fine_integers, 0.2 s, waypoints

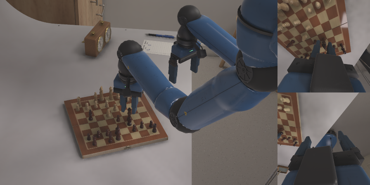R 584 -102 877, 0 0 -100, 0 -100 0, 94. L 610 121 817, 1 0 -100, -82 -57 0, 26. Camera -325 885 1808, 60 -52 -61, -64 -77 2
58352,-10222,87740,31414,13,-7,9400,60966,12134,81701,-27873,14492,-94,2606

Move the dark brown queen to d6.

58347,-10216,87744,31411,12,0,9400,60968,12143,81761,-27885,14518,-86,907
